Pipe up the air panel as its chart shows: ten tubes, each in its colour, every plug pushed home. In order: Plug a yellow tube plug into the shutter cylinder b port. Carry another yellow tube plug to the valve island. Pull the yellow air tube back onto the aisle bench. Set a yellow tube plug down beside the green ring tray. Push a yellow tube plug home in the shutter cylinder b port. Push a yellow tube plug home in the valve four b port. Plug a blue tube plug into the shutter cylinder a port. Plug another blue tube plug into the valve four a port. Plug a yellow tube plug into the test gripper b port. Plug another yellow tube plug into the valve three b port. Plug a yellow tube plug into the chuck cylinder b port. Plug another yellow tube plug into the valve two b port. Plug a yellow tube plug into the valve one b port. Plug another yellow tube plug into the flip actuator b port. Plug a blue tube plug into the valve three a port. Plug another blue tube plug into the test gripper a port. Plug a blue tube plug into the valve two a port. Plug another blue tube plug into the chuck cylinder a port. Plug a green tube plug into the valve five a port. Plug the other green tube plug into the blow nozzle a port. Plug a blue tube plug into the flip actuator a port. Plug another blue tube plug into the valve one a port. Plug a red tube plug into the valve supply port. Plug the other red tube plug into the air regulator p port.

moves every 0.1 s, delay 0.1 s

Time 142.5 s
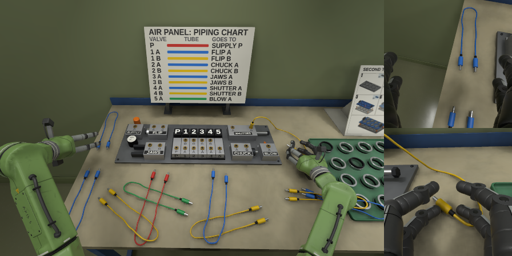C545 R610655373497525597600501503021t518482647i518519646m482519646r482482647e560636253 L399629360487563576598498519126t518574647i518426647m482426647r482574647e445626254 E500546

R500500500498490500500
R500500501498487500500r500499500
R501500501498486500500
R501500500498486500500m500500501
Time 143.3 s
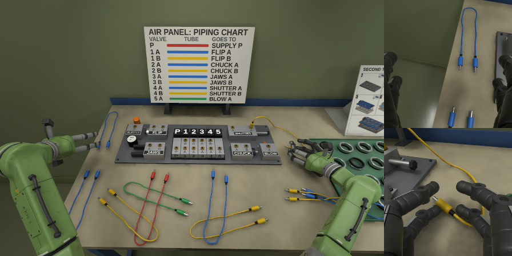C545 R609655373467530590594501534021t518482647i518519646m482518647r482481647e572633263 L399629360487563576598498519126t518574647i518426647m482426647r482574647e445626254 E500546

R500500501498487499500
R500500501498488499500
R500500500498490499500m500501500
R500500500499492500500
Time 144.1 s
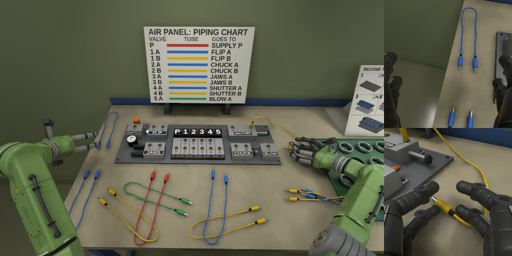C546 R608655374445533577582501557021t518482647i518519646m482518647r482480647e584627272 L399629360487563576598498519126t518574647i518426647m482426647r482574647e445626254 E500546

hold
Rt500505500i500495500m500495500r500507500
Rr500507499
Rt500505500i500495500m500494500
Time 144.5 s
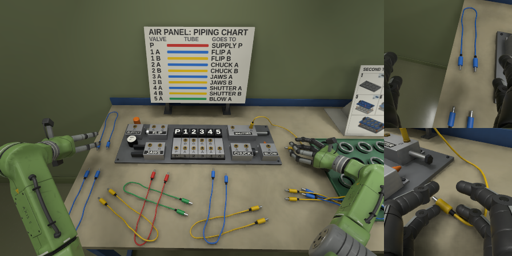C546 R608655374445533577582501557019t518483647i518518647m482518647r482482648e584627272 L399629360487563576598498519126t518574647i518426647m482426647r482574647e445626254 E500546

R500500500500500499500t500501499i500498499m500497499r500505498
Rt500503498i500495498m500493497r500508497
hold
Rt500503500i500495499m500494498r500507498
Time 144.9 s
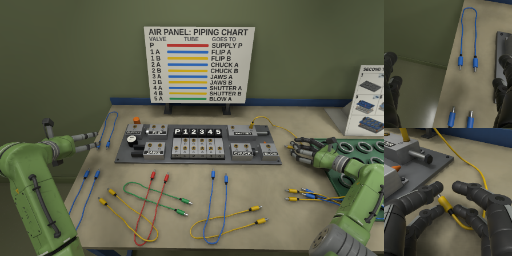C546 R608655374445533577582501558009t518487646i518513646m482514646r482487646e584627272 L399629360487563576598498519126t518574647i518426647m482426647r482574647e445626254 E500546

Rt500502500i500497499
hold
hold
R501492497499500499500e500492500 Le501495498
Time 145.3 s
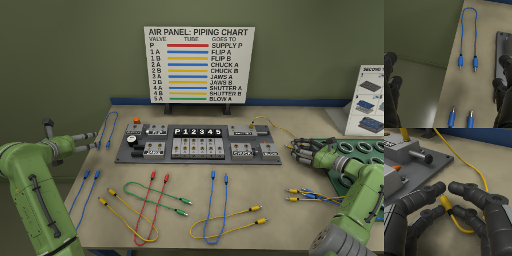C546 R608655374445533577582501558002t518490645i518508644m482512646r482488646e584627272 L399629360487563576598498519126t518574647i518426647m482426647r482574647e445626254 E500546

R502485494497498498500t500497501i500503501m500498499r500502499
R505480494496496497500t500492501i500509502m500504500r500495500
R507481495494493496500t500490501i500512502m500508500r500491500
R509478498493491494500t500492501i500510502m500508501r500491501
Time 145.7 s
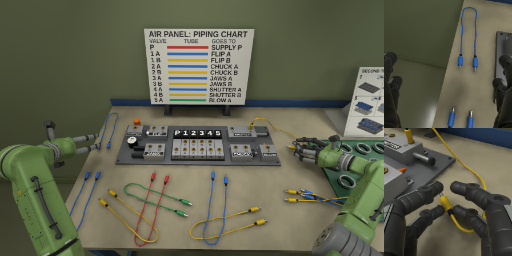C546 R609652372443539573579501561012t518485646i518513645m482514646r482486646e585625273 L399631360487563576598498519126t518574647i518426647m482426647r482574647e445627253 E500546

R509481499493491494500i500506501
R505488499495494496500r500498500
R502494499
hold
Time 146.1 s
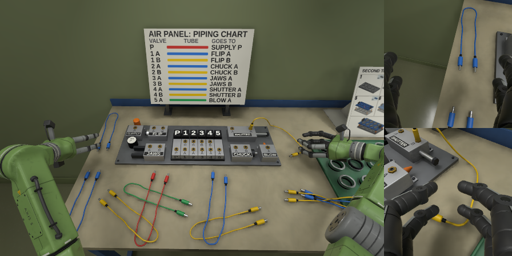C546 R612646371439548563573502569025t518479647i518521647m482521647r482479647e591616278 L399631359487563576598498519126t518574647i518426647m482426647r482574647e445627253 E500546

hold
hold
R499500499
R498500500
R498500500
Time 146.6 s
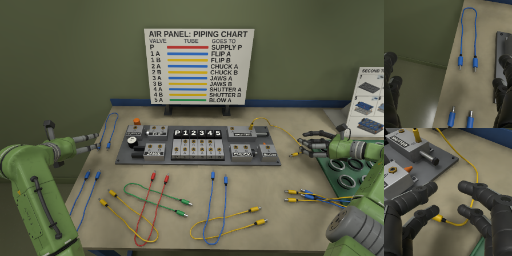C546 R612646371439548563573502569025t518479647i518521647m482521647r482480646e591616278 L399631360487563576598498519126t518574647i518426647m482426647r482574647e445627253 E500546

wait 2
R499499499
R498499499 B500499500
R496499499 B500497500
R495499499 B500496500
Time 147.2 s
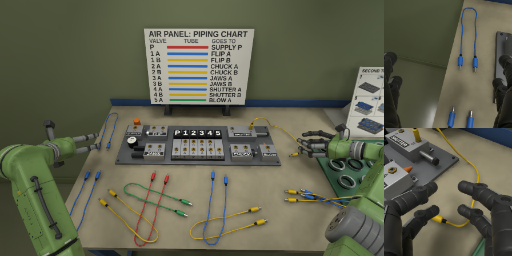C546 R612646371439548563573502569025t518479647i518521647m482521647r482480646e591616278 L399631360487563576598498519126t518574647i518426647m482426647r482574647e445627253 E500546

R495499499 B500495500
R494500499 B500493500
R492500499 B500492500
R491499499 B500491500
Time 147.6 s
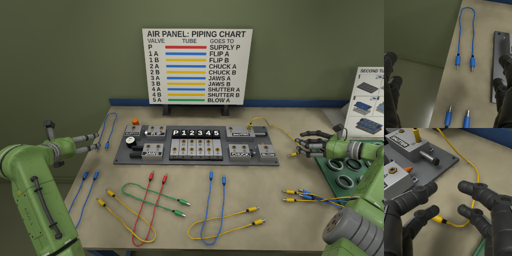C546 R609646371439548563573501569025t518479647i518521647m482521647r482480646e589617277 L399631360487563576598498519126t518574647i518426647m482426647r482574647e445627253 E500546

R489499499 B500490500
R488499499 B500489500
R487500499 B500488500
R487499499 B500487500
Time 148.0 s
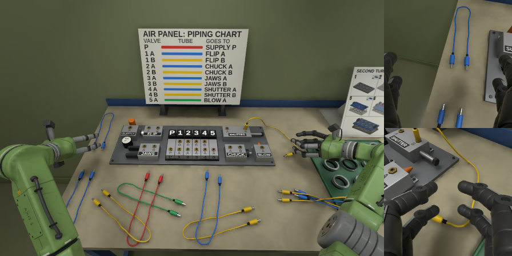C546 R605646371439548563573502568025t518479647i518521647m482521647r482480646e586619276 L399631360487563576598498519126t518574647i518426647m482426647r482574647e445627253 E500546

R486499499 B500486500
R485499499 B500485500
R484499499 B500484500
R483500499 B500483500
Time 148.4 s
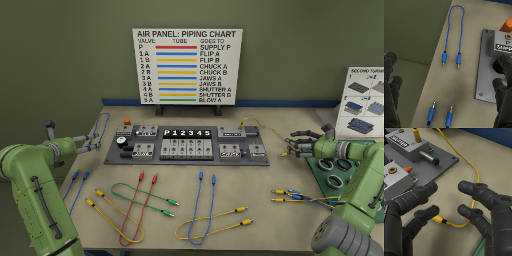C546 R599646371440548563573501568025t518479647i518521647m482521647r482480646e582620275 L399631360487563576598498519126t518574647i518426647m482426647r482574647e445627253 E500546

R483499499 B500483500
R483499499 B500483500
R483499499 B500483500
R481499499 B500483500
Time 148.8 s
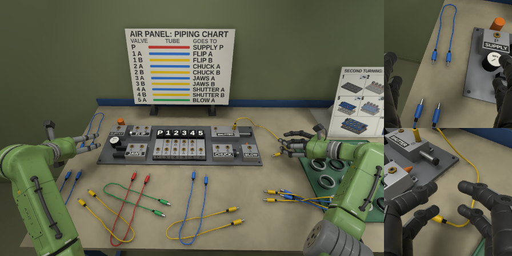C546 R592646371440548563573502568025t518479647i518521647m482521647r482480646e578622273 L399631360486563576598498519126t518574647i518426647m482426647r482574647e445627253 E500546

R481499499 B500482500
R482499499 B500482500
R483500499 B500482500
R483499499 B500483500
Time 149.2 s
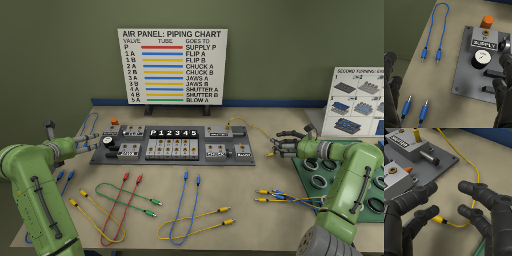C546 R585646371440548563573501568025t518479647i518521647m482521647r482480646e574624270 L399631360487563576598498519126t518574647i518426647m482426647r482574647e445627253 E500546

R483499499 B501483500
R483499499 B501484500
R484499499 B500484500
R484500499 B499485500
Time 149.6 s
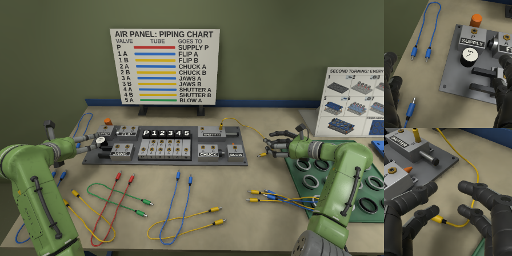C546 R578646371440548563573502568025t518479647i518521647m482521647r482480646e570625268 L399631360486563576598498519126t518574647i518426647m482426647r482574647e445627253 E500546

R485500498 B500485501
R486498499 B500486500
R487499499 B500487500
R489500500 B500489500
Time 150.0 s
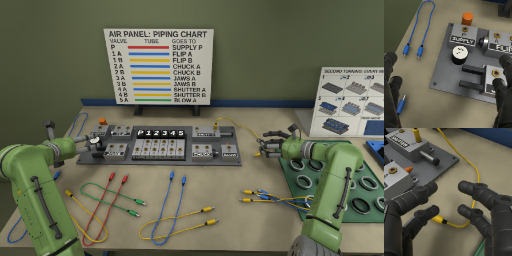C545 R572646372439548563573502568025t518479647i518521647m482521647r482480646e566626266 L399631360486563576598498519126t518574647i518426647m482426647r482574647e445627253 E500546

R489500499 B500490500
R489499499 B500490500
R491498498 B500491500
R493499499 B500493500
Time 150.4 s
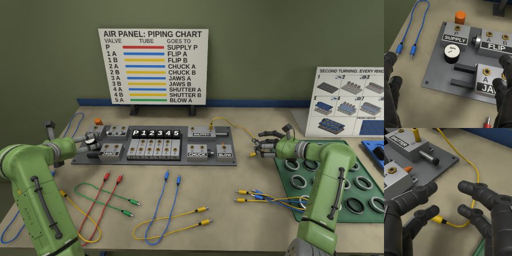C546 R567646371439548563573502568025t518479647i518521647m482521647r482480646e565627265 L399631360487563576598498519126t518574647i518426647m482426647r482574647e445627253 E500546

R494500499 B500494500
R495499499 B500495500
R497499499
R498499499 B500499500
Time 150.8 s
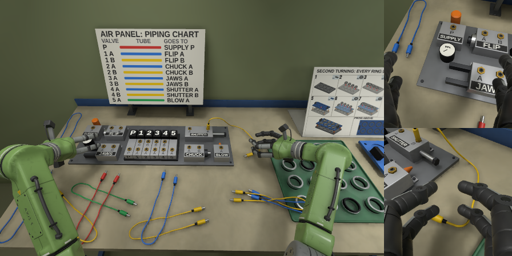C546 R565646371439548563573502569025t518479647i518521647m482521647r482480646e563627264 L399631360486563576598498519126t518574647i518426647m482426647r482574647e445627253 E500546

hold
hold
hold
hold
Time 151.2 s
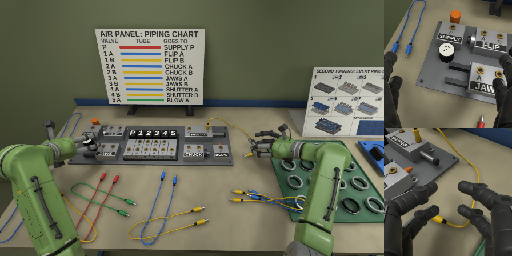C546 R564646371439548563573502569025t518479647i518521647m482521647r482480646e563627264 L399631360487563576598498519126t518574647i518426647m482426647r482574647e445627253 E500546

R500500499499497499500t500501500i500498500m500498500r500501500
R499500499497494498500t500505498i500493498m500493498r500506498
R499500499495491495500t500502500i500498500m500498500r500502500
R499500499494489493500t500503499i500496499m500496499r500504499
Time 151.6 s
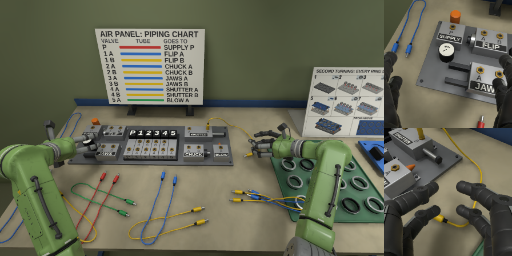C546 R564646371437551558569502572019t518482646i518517646m482517646r482482646e564626266 L399631360487563576598498519126t518574647i518426647m482426647r482574647e445627253 E500546

R498500498493488492500t500499501i500502501m500502501r500499501
R497500498493488492500
R497500498494488491500r500498501
R498501498494487490500
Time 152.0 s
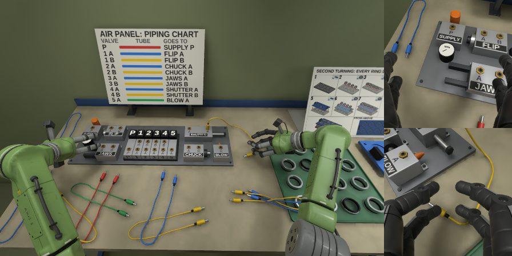C546 R563647370435563542556502583020t518482647i518518647m482518647r482482646e567621273 L399631360487563576598498519126t518574647i518426647m482426647r482574647e445627253 E500546

R497501498494487490500
R497500499495488491500
R497500499495488490500
R497501498496487490500
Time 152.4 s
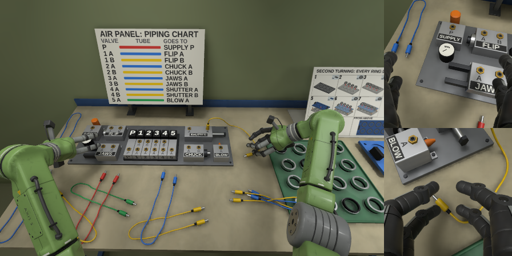C546 R562649369438574525540502592021t518482647i518518647m482519647r482482647e569616281 L399631359487563576598498519126t518574647i518426647m482426647r482574647e445627253 E500546

R497501498496487490500
R497501498497488490500
R496500498497488489500
R496501497498488489500
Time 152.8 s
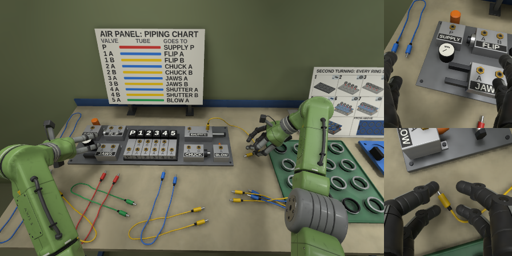C546 R561650368447584510523503597021t518482647i518518647m482519647r482482647e568611288 L399631359487563576598498519126t518574647i518426647m482426647r482574647e445627253 E500546

R497501498498488489500
R497502498498487489500
R497501498499487489500
R496501497500488489500
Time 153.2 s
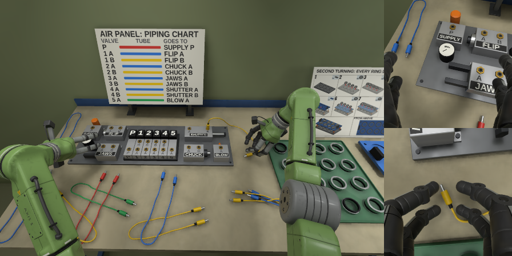C546 R560651367460591499505503600021t518482647i518518647m482519647r482482647e565608292 L399631359487563576598498519126t518574647i518426647m482426647r482574647e445627253 E500546

R496501497501488489500
R496501497501488489500
R496501497501487489500e489497501 Le500501501
R496501497501487490500
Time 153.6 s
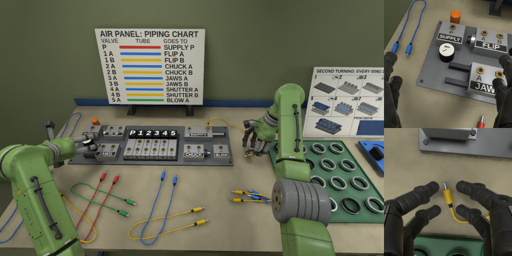C546 R559652366475597494488503599021t518482647i518518647m482519647r482482647e561608293 L399631359487563576598498519126t518574647i518426647m482426647r482574647e445627253 E500546

R497501497502488490500
R497502497502490491500e490502497 Le500501501
R497501498502492493500
R498500498501494495500
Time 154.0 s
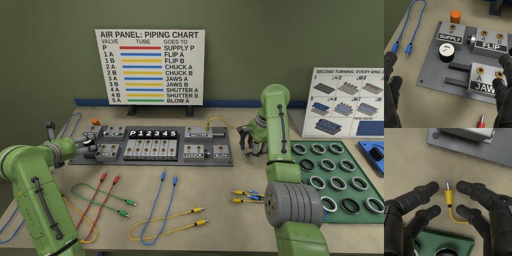C546 R558654365491599494471503596021t518482647i518518647m482519647r482482647e556609292 L399632359487563576598498519126t518574647i518426647m482426647r482574647e445628253 E500546

R499500498501497497500
hold
hold
hold
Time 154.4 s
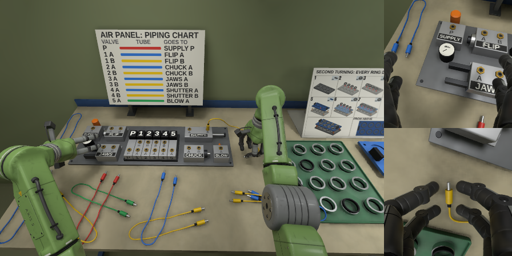C546 R558654365494600494469503595021t518482647i518518647m482519647r482482647e555610291 L399632359487563576598498519126t518574647i518426647m482426647r482574647e445628253 E500546

hold
R501499499
R502499498
hold
R501499499
hold
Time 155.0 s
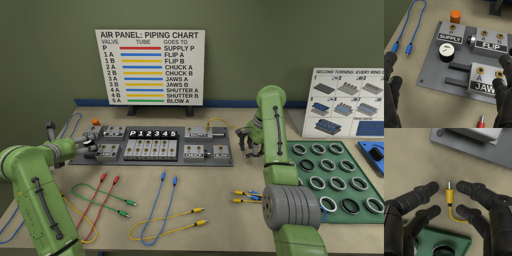C546 R558654364494600494469503595021t518482647i518518647m482519647r482482647e555610291 L399632359487563576598498519126t518574647i518426647m482426647r482574647e445628253 E500546

hold
R500504499
R499509500
R499512500
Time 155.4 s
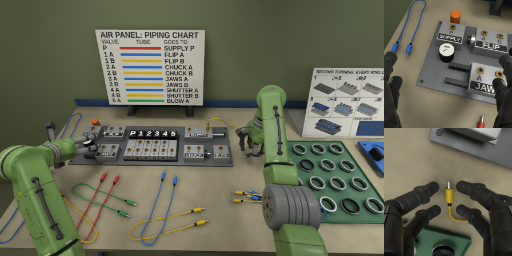C546 R558655365494600494469503595021t518482647i518518647m482519647r482482647e555610291 L399632359487563576598498519126t518574647i518426647m482426647r482574647e445628253 E500546

R499511500
R499512499
R499511499
hold
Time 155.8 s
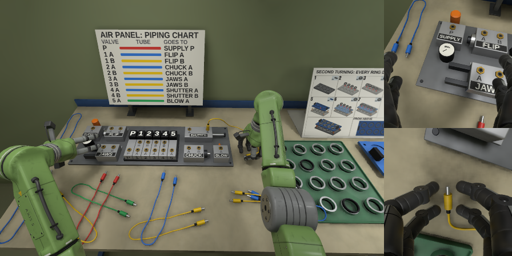C546 R558660365494600494469503595021t518482647i518518647m482519647r482482647e555613291 L399632359487563576598498519126t518574647i518426647m482426647r482574647e445628253 E500546

R500501500
hold
hold
Rt500503500i500497500m500497500r500503500
Rt500505500i500495500m500495500r500505500
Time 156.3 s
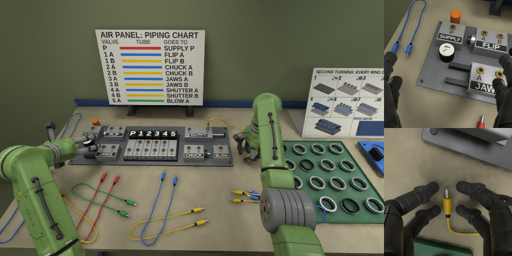C546 R557662365494600494469503595021t518482647i518518647m482518647r482482647e555614291 L399632359487563576598498519126t518574647i518426647m482426647r482574647e445628253 E500546

Rt500505500i500495500r500505500
Rt500501500i500499500m500499500r500501500
Rt500504499i500493498m500494498r500506498
Rt500505498i500493497m500493497r500507497
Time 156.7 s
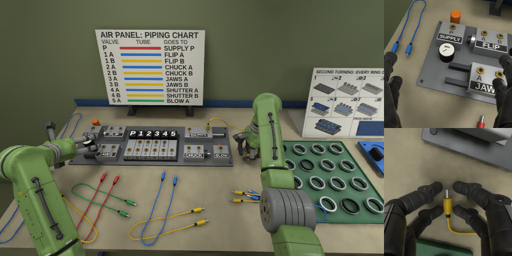C546 R557662365494600494469503595012t518486647i518514647m482514646r482486647e555614291 L399632359487563576598498519126t518574647i518426647m482426647r482574647e445628253 E500546

Rr500507498
Ri500497499
hold
Ri500499500
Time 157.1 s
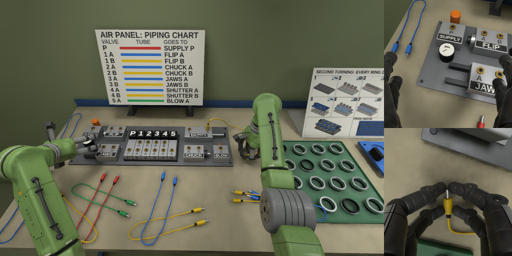C546 R557662365494600494469503595000t518491645i518507644m482512646r482488646e555614291 L399632359487563576598498519126t518574647i518426647m482426647r482574647e445628253 E500546

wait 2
R500495499500501501500
R500491499500504502500
R499492496499509502500
R498495491499514502500
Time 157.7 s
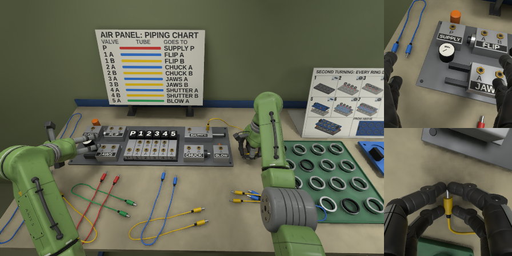C546 R557660365492600495471503596000t518491645i518507644m482512646r482488646e555613291 L399632359487563576598498519126t518574647i518426647m482426647r482574647e445628253 E500546

R496497486500515501500
R494499483500513501500
R494499483500512501500
R494499484500513501500
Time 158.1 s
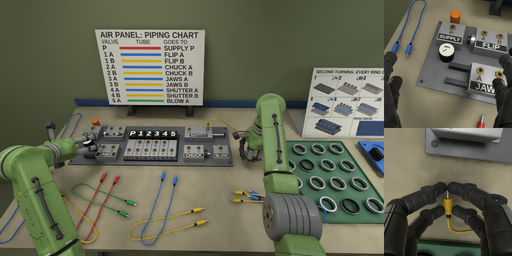C546 R555659360489599496492503600000t518491645i518507644m482512646r482488646e555612284 L399632359487563576598498519126t518574647i518426647m482426647r482574647e445628253 E500546

R495500486499513502500
R497502489499513503500
R499505493500509503500
R500507497500505503500
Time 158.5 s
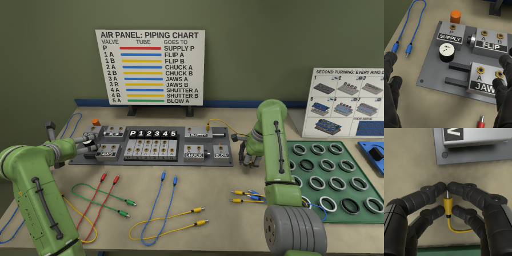C546 R553659356486599498509503600000t518491645i518507644m482512646r482488646e555612280 L399632360487563576598498519126t518574647i518426647m482426647r482574647e445628253 E500546

R501505499500502502500
hold
hold
hold
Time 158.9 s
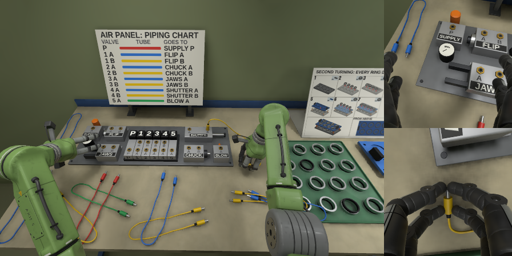C546 R553661355484599499514503599000t518491645i518507644m482512646r482488646e555614279 L399632359487563576598498519126t518574647i518426647m482426647r482574647e445628253 E500546

R500499499501500503500t500499500i500501500m500496499r500504498
R501499499501500507500t500499501i500502501m500497500r500503499
R503499499501500510500t500498501i500503501m500498500r500502499
R504499499502500513500r500501500
